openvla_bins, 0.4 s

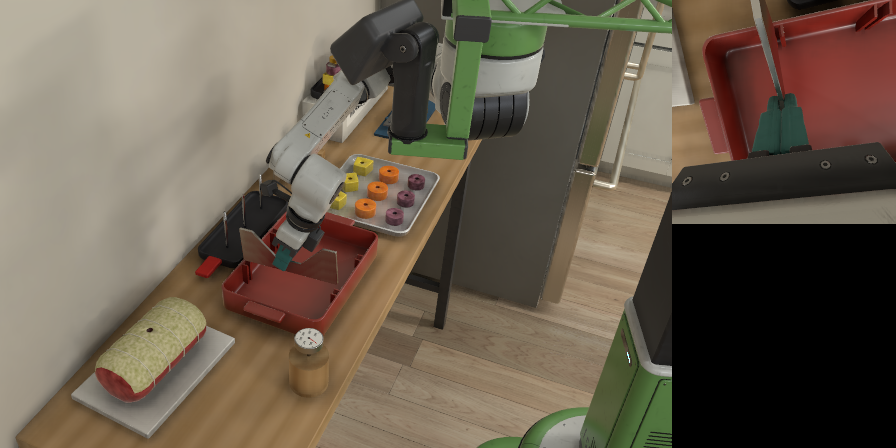R -104 72 1435, -34 65 68, 42 -54 73, 5. Base. Camera 1903, 2 -79 -61

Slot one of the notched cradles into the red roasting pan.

125 137 138 129 128 128 0 128 128 128
